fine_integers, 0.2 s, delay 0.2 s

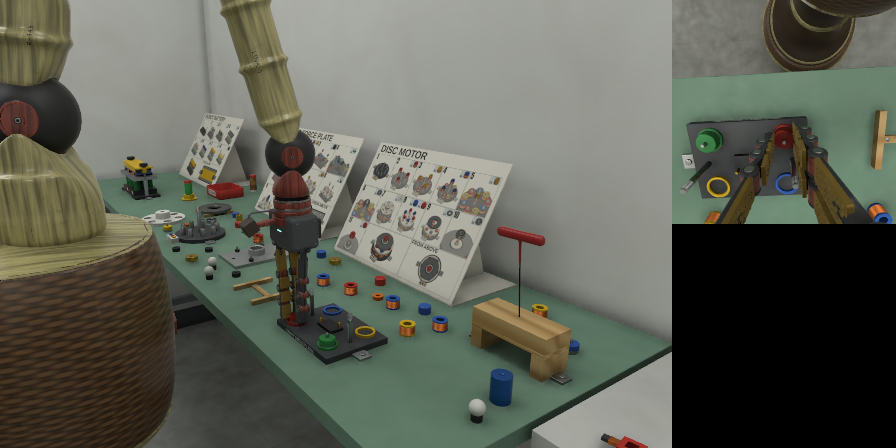R 401 -107 39, 0 0 -100, -13 99 0, 24. Base. Camera 98 -934 449, 40 87 -28, 91 -42 -1
40120,-10744,3891,-1978,31332,-70,2368,0,0,0

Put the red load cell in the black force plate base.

40147,-10755,3796,-1984,31305,-126,3583,2,-5,0
